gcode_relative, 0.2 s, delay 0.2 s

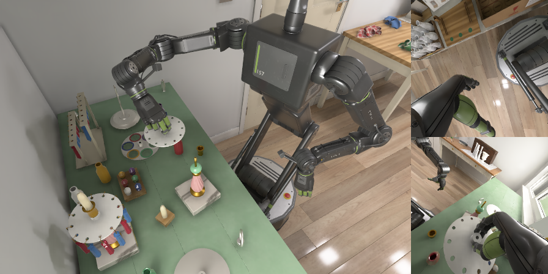R 500 -163 1013, -16 1 -99, 11 99 -1, 16, tips 15 32 124, 25 65 125, 6 61 125, -10 42 56, -22 42 51. L 85 268 698, -78 7 -62, -62 -20 76, 96, tips 15 12 123, 21 -106 124, 4 -106 125, -13 -107 122, -28 -104 102. Base. Camera 830 400 1630, -48 -49 -73, -71 70 -1

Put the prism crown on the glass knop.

T1 G91 G1 X24.5 Y37.9 Z8.5 A-0.1 B-0.2 C-3.8 S0.9
